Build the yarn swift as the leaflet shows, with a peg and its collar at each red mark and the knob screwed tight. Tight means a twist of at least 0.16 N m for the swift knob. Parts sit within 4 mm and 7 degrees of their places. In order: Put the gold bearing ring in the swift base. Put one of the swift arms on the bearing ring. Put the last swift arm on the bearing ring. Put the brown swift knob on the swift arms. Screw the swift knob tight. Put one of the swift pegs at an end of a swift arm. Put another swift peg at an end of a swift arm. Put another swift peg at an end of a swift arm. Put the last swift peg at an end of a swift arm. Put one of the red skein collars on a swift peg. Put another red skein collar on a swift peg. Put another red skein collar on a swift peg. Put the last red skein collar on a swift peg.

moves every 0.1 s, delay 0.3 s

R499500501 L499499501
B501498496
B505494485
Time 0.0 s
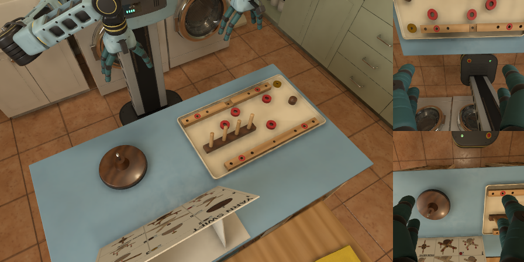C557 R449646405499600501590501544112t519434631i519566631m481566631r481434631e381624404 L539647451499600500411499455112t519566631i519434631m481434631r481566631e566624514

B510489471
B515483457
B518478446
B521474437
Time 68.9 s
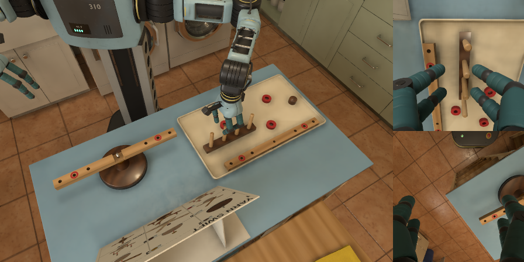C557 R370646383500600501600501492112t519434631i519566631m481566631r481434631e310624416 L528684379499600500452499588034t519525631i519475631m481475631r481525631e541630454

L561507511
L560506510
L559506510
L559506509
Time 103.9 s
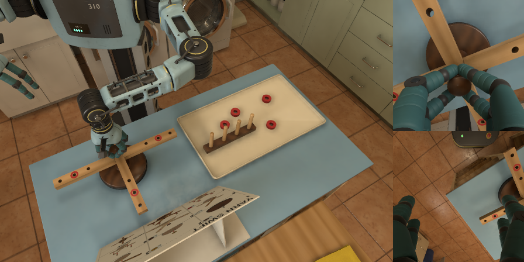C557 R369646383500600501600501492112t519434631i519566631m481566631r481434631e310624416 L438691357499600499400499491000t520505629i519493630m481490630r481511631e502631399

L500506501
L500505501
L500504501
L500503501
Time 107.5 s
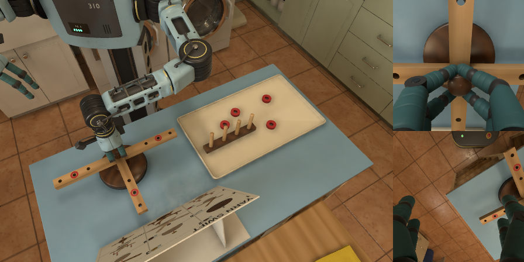C557 R369646383500600501600501492112t519434631i519566631m481566631r481434631e310624416 L437696358500600501464499593000t520504629i519493630m481491630r481511631e502633399

L500500501500551500500e498498499
L500500501500551500500
L500500501500550501500
L501500501500550501500
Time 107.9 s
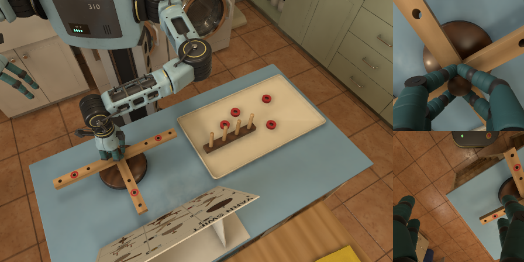C557 R369646383500600501600501492112t519434631i519566631m481566631r481434631e310624416 L437696358500600501519499598000t520504629i519493630m481491630r481511631e502633399

L501500501500550501500
L501500501500548500500
L501500501500535500500e500498500
L501500501500520500500
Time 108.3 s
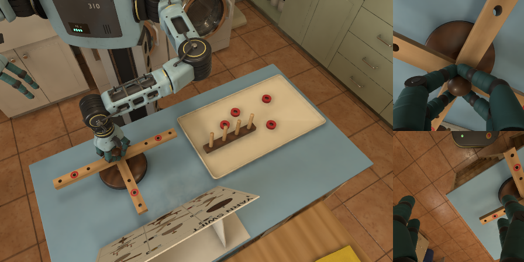C557 R369646383500600501600501492112t519434631i519566631m481566631r481434631e310624416 L437696358500600501568499573000t520504629i519493630m481491630r481511631e502633399

hold
L501500501500503500500
hold
hold
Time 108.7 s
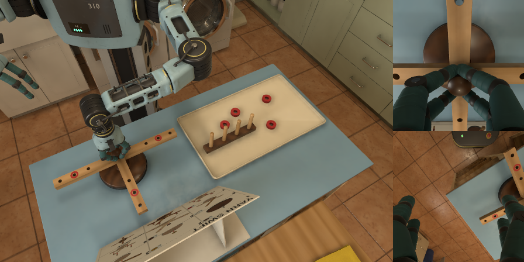C557 R369646383500600501600500492112t519434631i519566631m481566631r481434631e310624416 L437696358501600501589499545000t520504629i519493630m481491630r481511631e502632399

L501500501500514500500
L501500501500528500500
L501500501500539500500
L500500501500544500500
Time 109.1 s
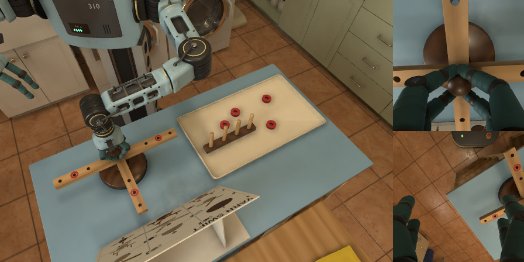C557 R369646383500600501600500492112t519434631i519566631m481566631r481434631e310624416 L437696358501600500591499542000t520504629i519493630m481491630r481511631e502632399

L500500501500546500500
L500500501500547500500e500498500
L501500501500547500500
L501500501500546500500
